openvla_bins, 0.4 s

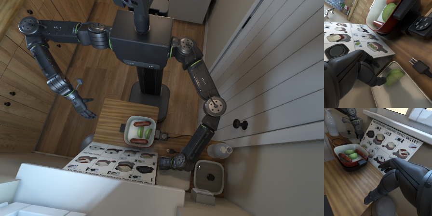R -375 0 829, 35 17 92, 27 92 -27, 81, tips 13 -10 103, 18 89 104, 3 89 105, -10 90 102, -24 88 86. L 16 319 876, 2 50 87, 99 13 -10, 19, tips 13 -17 105, 13 -62 106, 5 -36 62, -9 -34 56, -18 -33 50. Base. Camera 1007, 6 -30 -95

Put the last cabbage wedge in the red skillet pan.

128 128 128 128 128 128 255 128 128 128 128 128 128 128 128 128 128 128 128 128 128 128 128 129 129 129 128 128 63 128 128 128 128 128 128 128 128 128 128 128 128 128 128 128 128 128 128
